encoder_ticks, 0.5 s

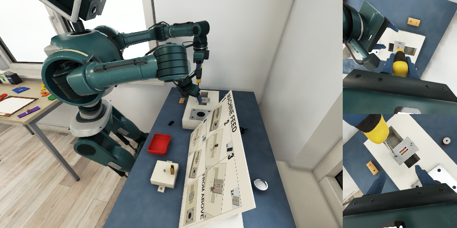R joints 102 17 -122 103 -114 40 -121, 483 22 101, 37 34 -86, 67 -74 0, 80. L joints 92 18 -83 77 90 -99 -142, 519 63 228, 0 0 -100, 36 93 0, 29. Torso joints 383. Base. Camera 316 -705 577, 4 79 -62, 99 -10 -7
3205,2244,661,3223,748,2499,668,80,3099,2256,1107,2927,3077,926,433,29,383,0,0,2048

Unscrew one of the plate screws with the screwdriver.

3208,2245,662,3225,750,2500,668,80,3100,2255,1109,2924,3076,923,283,0,382,0,0,2048
